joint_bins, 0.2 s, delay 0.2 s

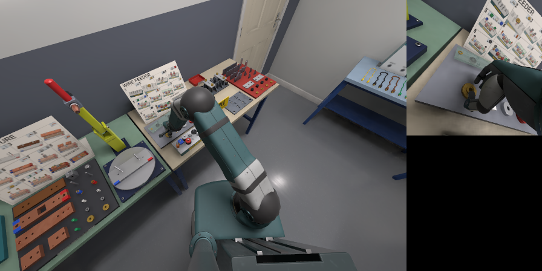R joints -38 51 100 -9 14, 526 396 36, -7 13 -99, 89 46 0, 13, tips 17 27 106, 17 67 108, 6 43 74. Torso joints 716. Base. Head -2 57. Camera 10 171 804, 54 -1 -84, -3 -100 0

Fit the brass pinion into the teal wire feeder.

128 131 126 127 128 34 128 128 128 128 128 128 128 128 128 128 128 128 128 128 128
